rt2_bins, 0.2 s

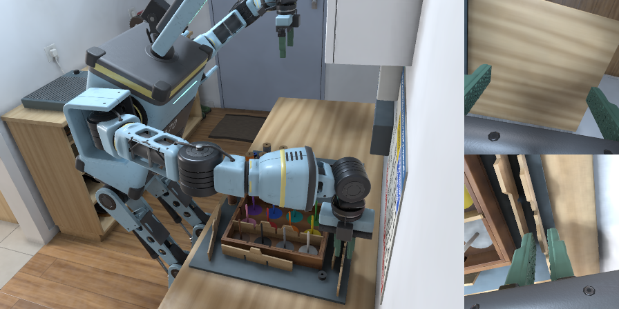R 679 -315 56, 1 -1 -100, 100 -2 1, 15. L 401 344 308, 0 0 -100, 0 100 0, 110. Base. Camera 700 -957 751, -33 77 -55, 94 33 -9

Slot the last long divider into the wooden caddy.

0 128 128 128 128 128 128 254 128 128 128 128 128 128 0 128 128 128
